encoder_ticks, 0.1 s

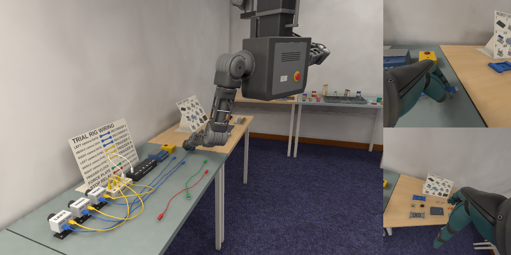R joints 113 89 -75 130 -89 91 -140, 399 -352 622, 0 0 -100, 100 0 0, 96, tips 15 -12 123, 21 106 124, 4 106 125, -13 107 122. L joints 4 10 -27 73 -13 -22 83, 554 100 29, 32 -56 -77, -88 -47 -2, 4, tips 16 -32 124, 16 -59 125, 7 -44 65, -10 -42 57. Torso joints 565. Base. Camera -694 1004 681, 77 -56 -30, -60 -80 -4
3331,3062,1197,3523,1030,3082,461,96,15,-12,123,21,106,124,4,106,125,-13,107,122,2098,2163,1744,2878,1897,1799,2993,4,16,-32,124,16,-59,125,7,-44,65,-10,-42,57,565,0,0,2048

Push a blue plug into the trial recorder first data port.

3331,3063,1197,3524,1030,3082,461,96,15,-12,123,21,106,124,4,106,125,-13,107,122,2091,2227,1713,3004,1942,1667,2977,0,17,-45,120,18,-47,121,7,-44,63,-10,-43,56,566,0,0,2048
